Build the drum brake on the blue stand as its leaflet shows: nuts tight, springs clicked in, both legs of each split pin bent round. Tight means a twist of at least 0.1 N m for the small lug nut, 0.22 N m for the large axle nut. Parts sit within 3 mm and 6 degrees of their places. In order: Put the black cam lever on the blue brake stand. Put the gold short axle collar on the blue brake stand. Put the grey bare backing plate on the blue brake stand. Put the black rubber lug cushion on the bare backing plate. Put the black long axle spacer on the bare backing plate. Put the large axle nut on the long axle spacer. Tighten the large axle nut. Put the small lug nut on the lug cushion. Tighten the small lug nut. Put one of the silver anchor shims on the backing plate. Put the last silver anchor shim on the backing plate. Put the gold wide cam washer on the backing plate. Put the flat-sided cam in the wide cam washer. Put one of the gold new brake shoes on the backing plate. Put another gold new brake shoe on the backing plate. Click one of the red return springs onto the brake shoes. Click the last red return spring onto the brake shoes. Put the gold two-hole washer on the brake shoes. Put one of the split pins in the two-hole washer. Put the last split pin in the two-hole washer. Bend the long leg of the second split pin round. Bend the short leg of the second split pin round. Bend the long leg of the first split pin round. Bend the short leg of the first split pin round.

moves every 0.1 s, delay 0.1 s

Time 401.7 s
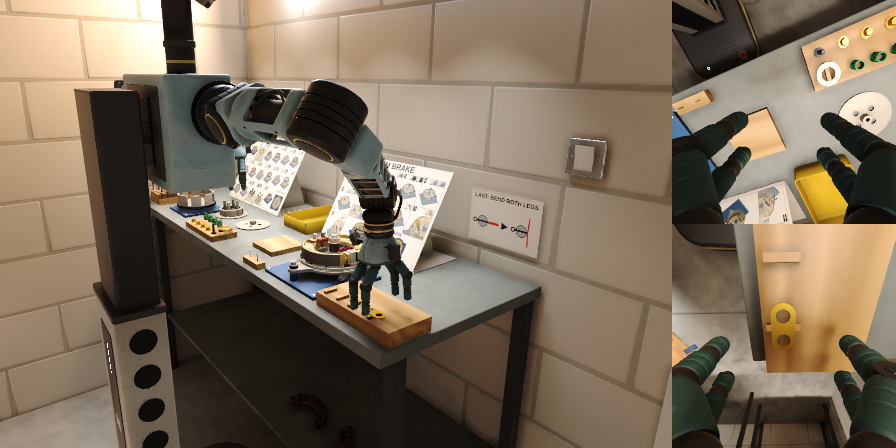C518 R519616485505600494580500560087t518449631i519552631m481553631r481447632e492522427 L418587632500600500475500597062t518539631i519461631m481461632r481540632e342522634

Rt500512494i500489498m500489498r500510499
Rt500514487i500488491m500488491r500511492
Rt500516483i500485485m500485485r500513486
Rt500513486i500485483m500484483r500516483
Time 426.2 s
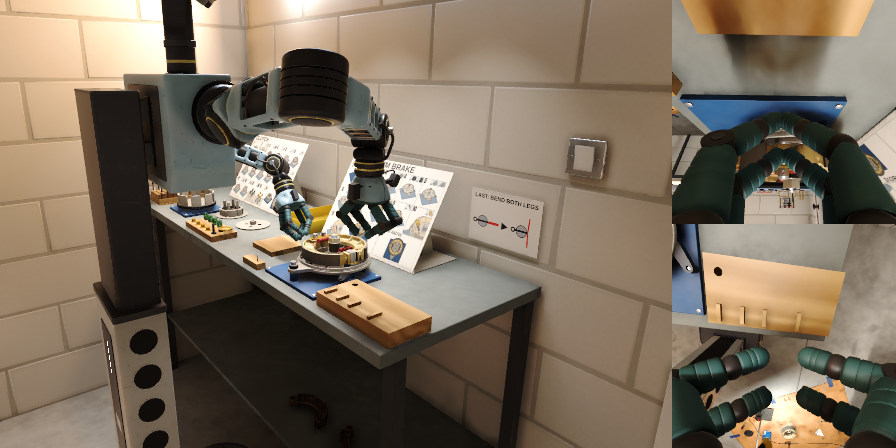C518 R512587494500600500570500429020t519482609i519518609m481518608r481482609e488510425 L470618599535582454580500560000t518503630i519492630m481494630r481505630e381549643

hold
L503500503500493504500i500516492m500514493r500486493
L508500506500486508500t500497497i500509495m500507496r500494496
L514501510499477513500t500511500i500494499m500492500r500508500
L518501513499470517500t500517501i500484501m500482502r500518502e523500500
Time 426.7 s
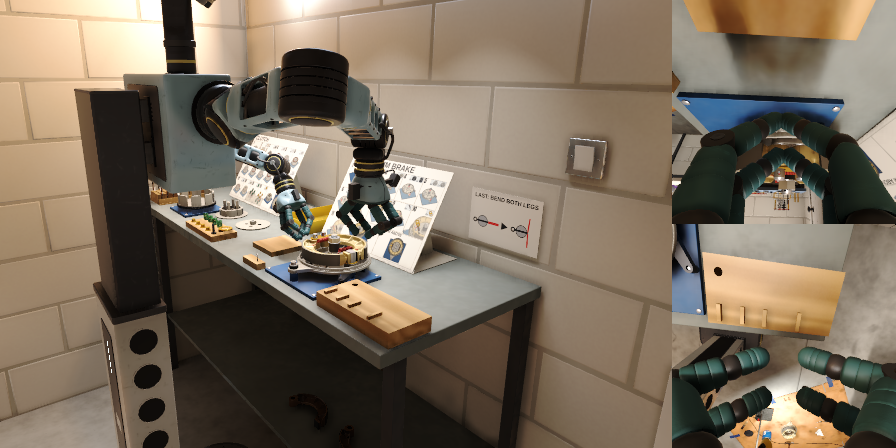C518 R512587494500600500570500429020t519482609i519518609m481518608r481482609e488510425 L472618600534584458572506569000t518506630i519492630m481493629r481507629e383549643

L521502516499466519500t500519502i500483502m500482502r500518502e528500499
L522502516499464520500t500513501i500487501
L523502517500464520500
L523502517500463521500
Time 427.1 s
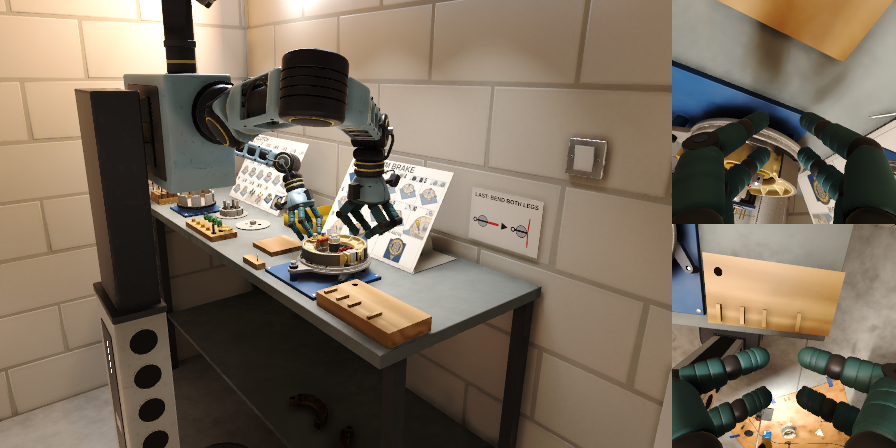C518 R512587494500600500570500429020t519482609i519518609m481518608r481482609e488510425 L478619605529590467543518588031t518524631i519477631m481477631r481523631e392549642

L522502516500463521500
L522502516500463521500
L522503516499463521500
L523504517499464521500
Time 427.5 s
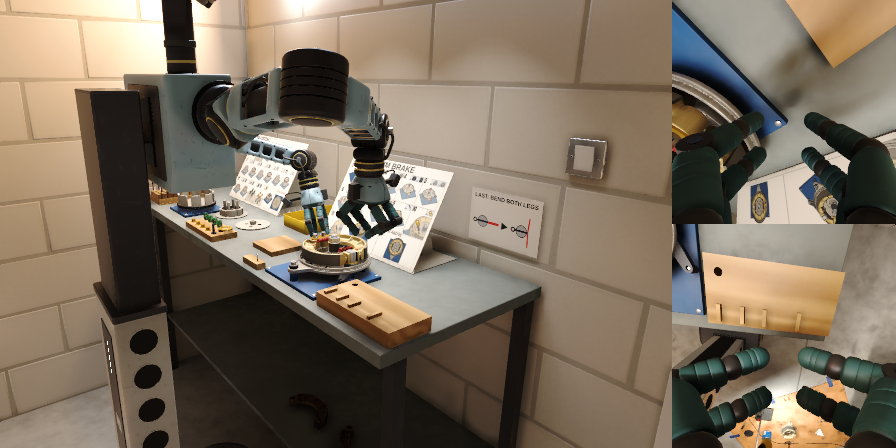C518 R512587494500600500570500429020t519482609i519518609m481518608r481482609e487510425 L486620610519595477500524597034t518525631i519475631m481475631r481525631e404550639

L523505517499464521500
L522506516500464520500
L519508515500468518500
L516510512501473515500
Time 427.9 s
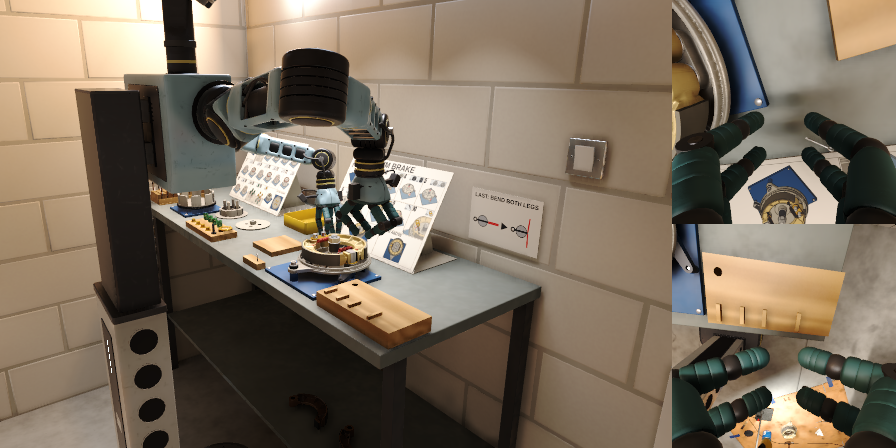C518 R512587494500600500570500429020t519482609i519518609m481518608r481482609e487510425 L493622616504598480458520588034t518525631i519475631m481475631r481525631e417550633

L510508508501482509500
hold
hold
L498500501500499500500
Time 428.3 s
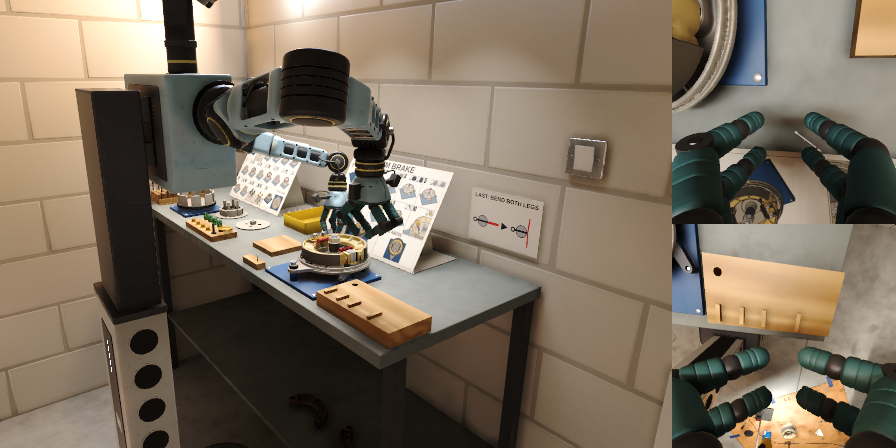C518 R512587494500600500570500429020t519482609i519518609m481518608r481482609e487510425 L496624619498598481439514578034t518525631i519475631m481475631r481525631e423551629

hold
hold
hold
hold
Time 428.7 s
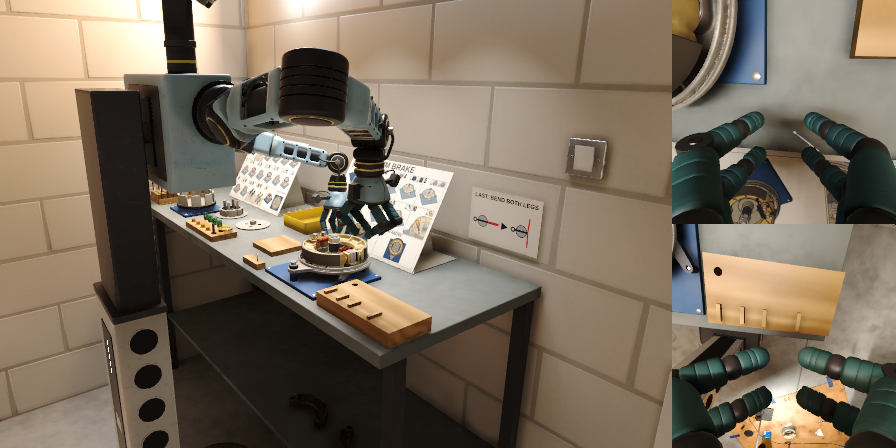C518 R512587494500600500570500429020t519482609i519518609m481518608r481482609e487510425 L496625619498598480439514578034t518525631i519475631m481475631r481525631e423551629

L498502501t500489500i500511500m500506500r500489500
L497505502
L496507503t500494500i500505500m500506500r500494500
L496508503t500497500i500504500m500506500r500496500
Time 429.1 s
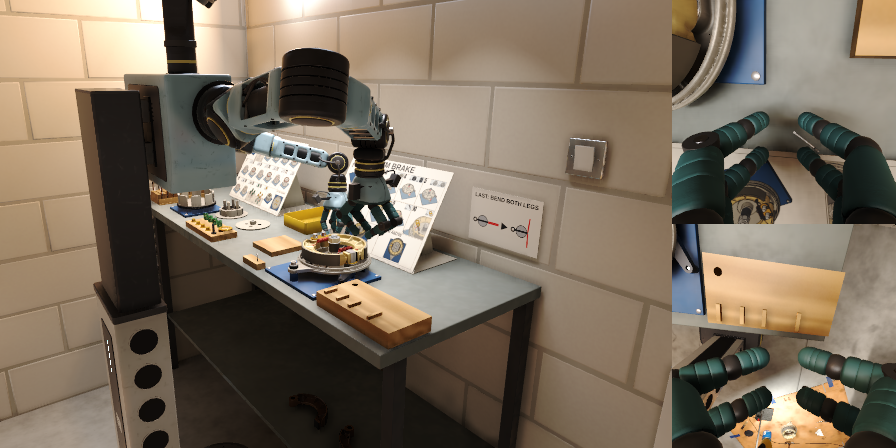C518 R512587494500600500570500429020t519482609i519518609m481518608r481482609e487510425 L496625619498598480439514578017t518516631i519483631m481480631r481517631e423551628

L497508503t500498499i500502499m500503499r500497499
L497508503t500494498i500508497m500507497r500492497
L498508502t500499500i500501500m500503500r500499500
L498507501i500500501
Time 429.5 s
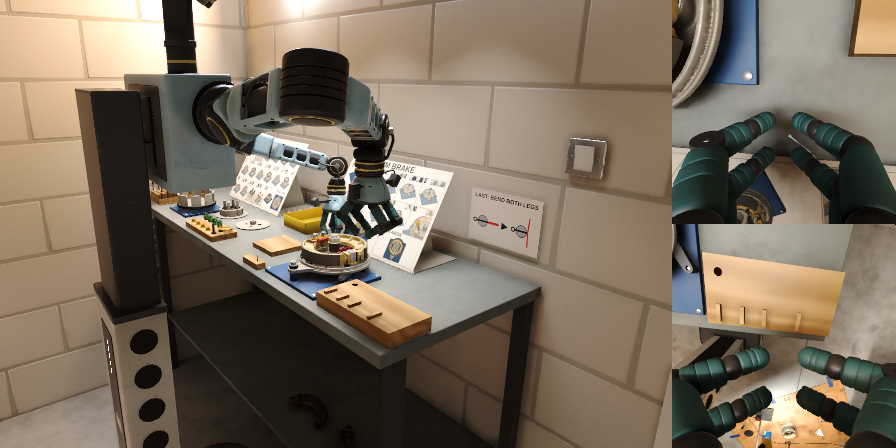C518 R512587494500600500570500429020t519482609i519518609m481518608r481482609e487510425 L495629620498598480439514578008t518512630i519488630m481486630r481511630e423552628

hold
hold
hold
L498500500
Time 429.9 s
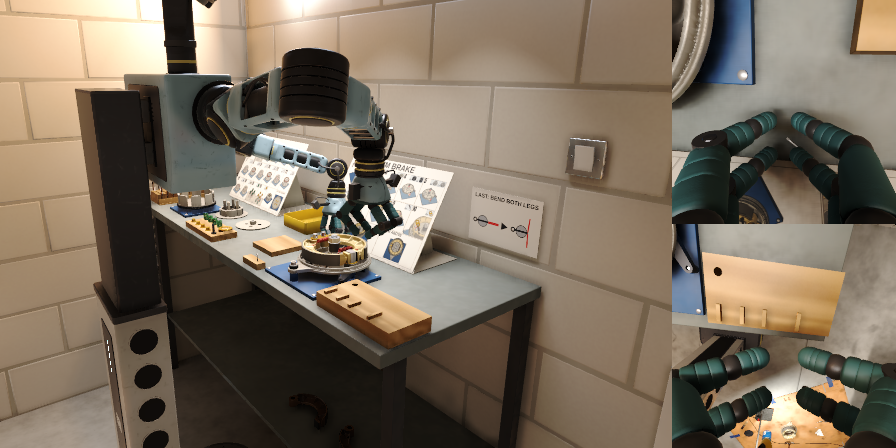C518 R512587494500600500570500429020t519482609i519518609m481518608r481482609e487510425 L495630620498598480439514578011t518514631i519486631m481486631r481514631e423553627

hold
hold
hold
hold
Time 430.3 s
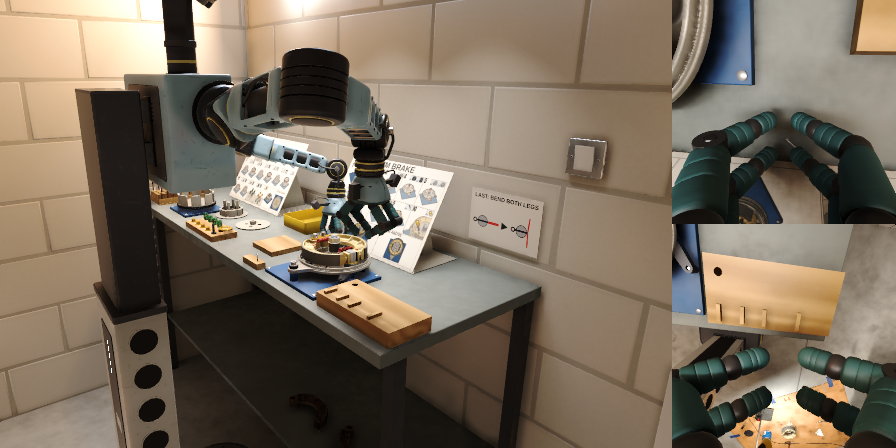C518 R512587494500600500570500429020t519482609i519518609m481518608r481482609e487510425 L495630620498598480439514578012t518514631i519486631m481486631r481514631e423553628

L498501500
L498503501
L498504501
L499505500
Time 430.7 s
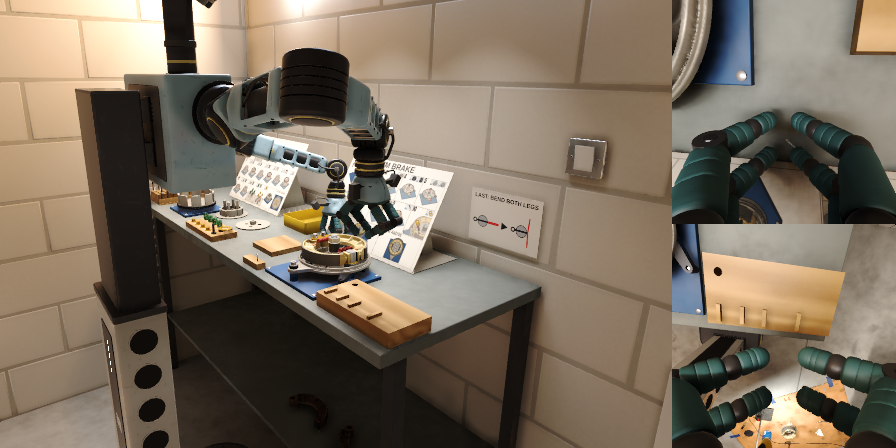C518 R512587494500600500570500429020t519482609i519518609m481518608r481482609e487510425 L495631620498598480439514578012t518514631i519486631m481486631r481514631e423553627

L499505500
L499506500
L499499500
Lr500504501
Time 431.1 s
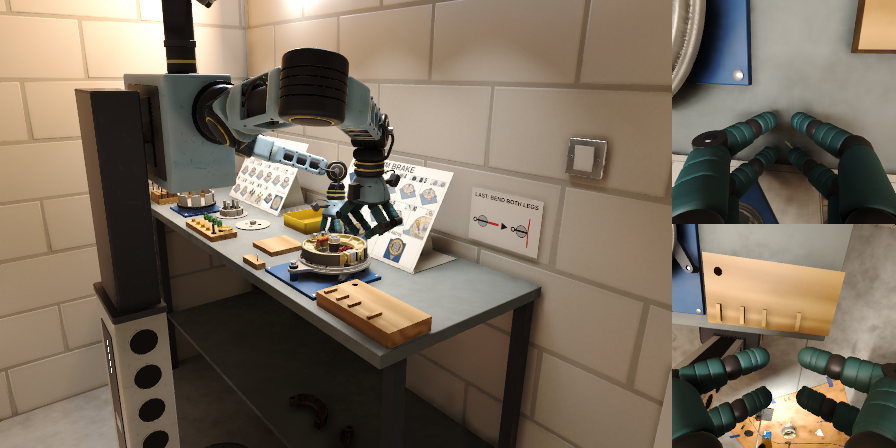C518 R512587494500600500570500429020t519482609i519518609m481518608r481482609e487510425 L495632620498598481439514578012t518514631i519486631m481486631r481511630e424553627

hold
Lr500504501
L498499500
Lr500503501
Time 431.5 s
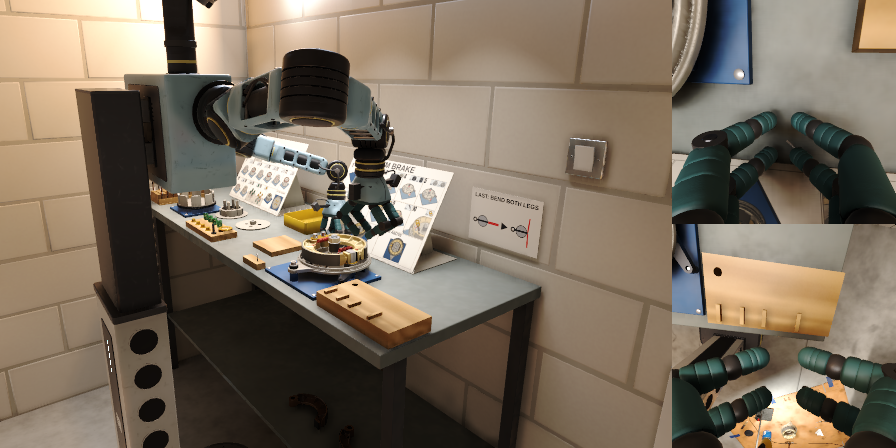C518 R512587494500600500570500429020t519482609i519518609m481518608r481482609e487510425 L495631620498598480439514578012t518514631i519486631m481486631r481514631e424553627

hold
hold
Lr500501501
hold
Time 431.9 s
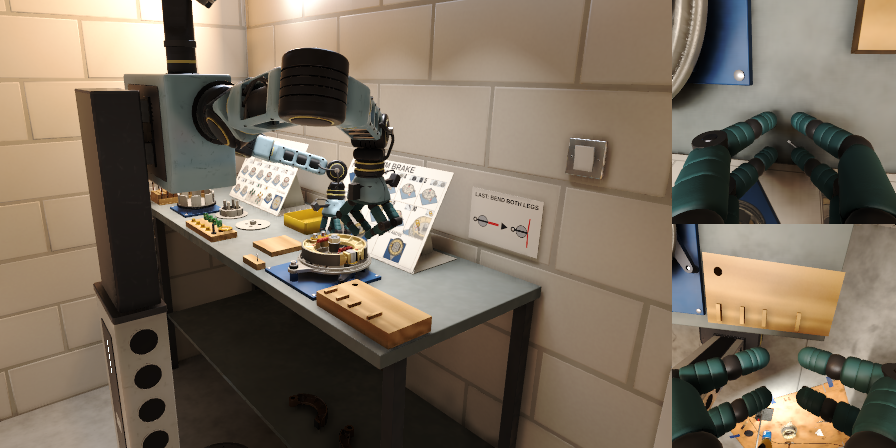C518 R512587494500600500570500429020t519482609i519518609m481518608r481482609e487510425 L495631620498598480439514578012t518514631i519486631m481486631r481515631e423553627

hold
hold
Lr500500501
hold
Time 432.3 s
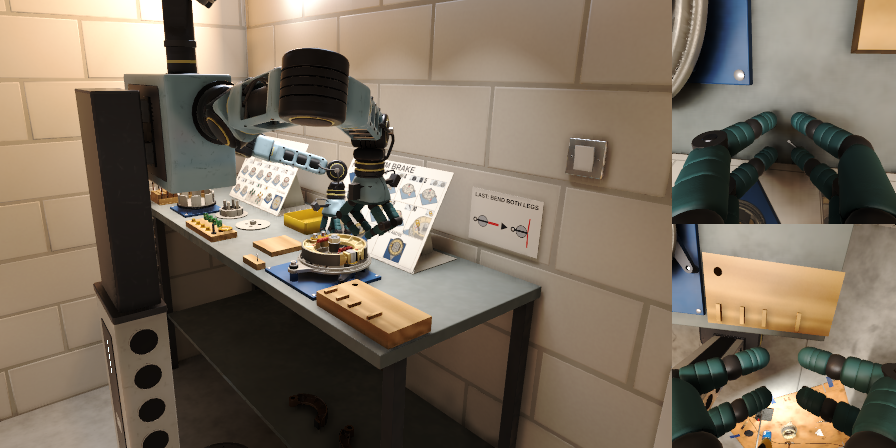C518 R512587494500600500570500429020t519482609i519518609m481518608r481482609e487510425 L495631620498598480439514578012t518514631i519486631m481486631r481515631e423553627

L498501500
Lr500501500
L498501499
L497501498
